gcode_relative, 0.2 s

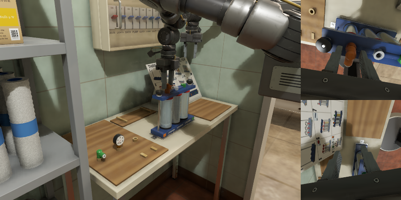R 579 -178 313, 0 0 -100, -96 -29 0, 41. L 509 128 222, -1 1 -100, -3 -100 -1, 36. Base. Camera -16 883 481, 60 -73 -34, -77 -64 1

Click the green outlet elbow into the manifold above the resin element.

T2 G91 G1 X0.3 Y4.5 Z18.8
